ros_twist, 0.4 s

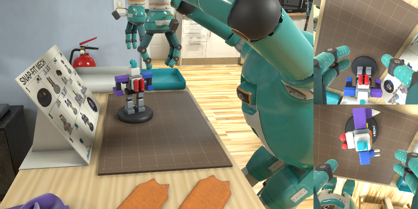R 559 -34 1099, 1 -5 -100, 40 -92 5, 90, tips 0 -54 145, 12 53 146, -12 53 147. L 484 154 1098, -2 -1 -100, 90 44 -2, 49, tips 0 34 145, 12 -33 147, -12 -33 147. Base. Camera 512 914 1302, -2 -91 -41, -100 2 1

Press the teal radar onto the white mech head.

right_twist: {linear: {x: -0.092, y: -0.084, z: 0.004}, angular: {x: 0.00, y: 0.00, z: 0.00}}
right_gripper: {position: 0.090}
right_thumb: {thumb_x: 0.000, thumb_y: 0.000, thumb_z: 0.000}
right_index: {index_x: 0.000, index_y: 0.000, index_z: 0.000}
right_middle: {middle_x: 0.000, middle_y: 0.000, middle_z: 0.000}
left_twist: {linear: {x: 0.000, y: 0.001, z: 0.000}, angular: {x: 0.00, y: 0.00, z: 0.00}}
left_gripper: {position: 0.050}
left_thumb: {thumb_x: 0.000, thumb_y: 0.000, thumb_z: 0.000}
left_index: {index_x: 0.000, index_y: 0.000, index_z: 0.000}
left_middle: {middle_x: 0.000, middle_y: 0.000, middle_z: 0.000}
cmd_vel: {linear: {x: 0.000, y: 0.000}, angular: {z: 0.000}}
